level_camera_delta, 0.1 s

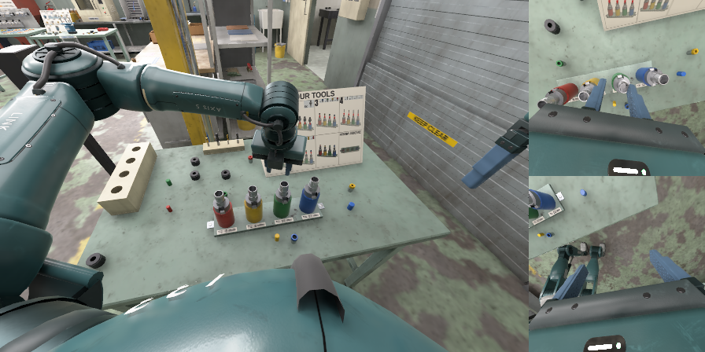R 393 216 205, 0 100 0, 100 0 5, 110. L 37 338 354, 6 95 30, 97 1 -22, 38. Base. Head 12 46. Camera 1316, 0 72 70, 100 0 0

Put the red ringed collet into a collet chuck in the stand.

R500500500 L469499510502445500500 E500500
